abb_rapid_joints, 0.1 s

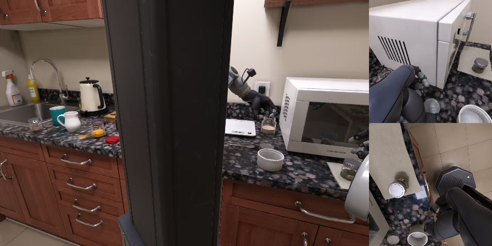R joints -11 7 8 104 21 -102 117, 423 -82 161, 27 82 -50, -16 -48 -86, 4, tips 15 33 124, 15 61 126, 6 43 74, -10 40 66, -22 40 59. L joints 16 15 13 84 43 -87 -28, 480 221 140, -11 -54 -83, -98 21 0, 22, tips 17 -21 106, 17 -72 108, 6 -44 74, -10 -41 66, -22 -39 59. Torso joints 825. Base. Camera -232 -213 409, 54 77 -35, 82 -57 -1
T_ROB_R: MoveAbsJ [-11.0,7.2,8.4,104.4,20.7,-102.3,116.7], vmax, fine, tool0;
T_ROB_R: g_MoveTo 3.9;
T_ROB_R: Set_thumb [14.9,33.2,124.1];
T_ROB_R: Set_index [15.5,60.8,125.6];
T_ROB_R: Set_middle [6.5,43.3,74.3];
T_ROB_R: Set_ring [-9.6,40.4,65.7];
T_ROB_R: Set_little [-21.6,39.5,59.3];
T_ROB_L: MoveAbsJ [16.1,15.1,13.4,84.1,43.4,-86.8,-27.7], vmax, fine, tool0;
T_ROB_L: g_MoveTo 22.0;
T_ROB_L: Set_thumb [16.6,-21.2,106.3];
T_ROB_L: Set_index [16.8,-72.4,108.0];
T_ROB_L: Set_middle [6.3,-44.0,73.7];
T_ROB_L: Set_ring [-9.6,-40.5,65.6];
T_ROB_L: Set_little [-21.6,-39.4,59.3];
Set_torso [824.9];
Set_base [0.0,0.0,0.0];

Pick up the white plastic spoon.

T_ROB_R: MoveAbsJ [-11.0,7.3,8.4,104.3,20.7,-102.2,116.7], vmax, fine, tool0;
T_ROB_R: g_MoveTo 4.0;
T_ROB_R: Set_thumb [15.2,33.6,124.1];
T_ROB_R: Set_index [15.4,60.1,125.1];
T_ROB_R: Set_middle [6.4,43.4,74.4];
T_ROB_R: Set_ring [-9.6,40.6,65.4];
T_ROB_R: Set_little [-21.5,39.5,59.3];
T_ROB_L: MoveAbsJ [18.3,18.3,13.0,78.3,45.4,-91.0,-38.3], vmax, fine, tool0;
T_ROB_L: g_MoveTo 14.7;
T_ROB_L: Set_thumb [17.6,-26.2,106.3];
T_ROB_L: Set_index [17.8,-67.4,108.0];
T_ROB_L: Set_middle [6.3,-43.9,73.5];
T_ROB_L: Set_little [-21.2,-39.5,58.7];
Set_base [-0.1,0.3,0.0];
